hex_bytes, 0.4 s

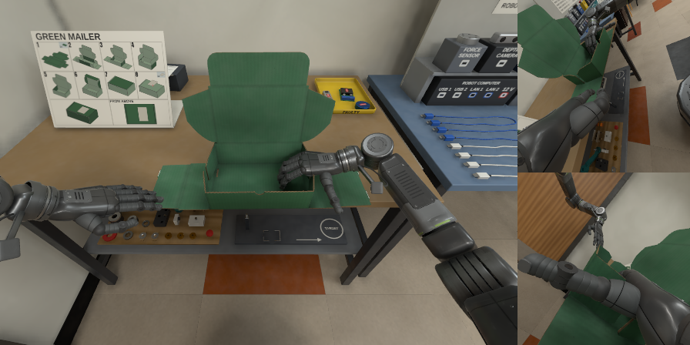R 95 480 401, -51 86 1, -86 -51 -3, 63, tips 122 2 32, 21 80 125, 4 81 125, -13 81 122, -28 83 109. L -312 451 255, -2 100 3, -82 0 -57, 42, tips 57 -91 68, 27 -143 97, 4 -154 102, -18 -145 98, -39 -123 85. Base. Head 0 37. Camera 1263, 0 72 69, 100 0 0

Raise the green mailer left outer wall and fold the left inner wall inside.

8017FD7FE8008008005778008008008008008008008008008008008008008008008F1781921A357A66848EF7EB801800800800800800800800800800800800800800800800800800800
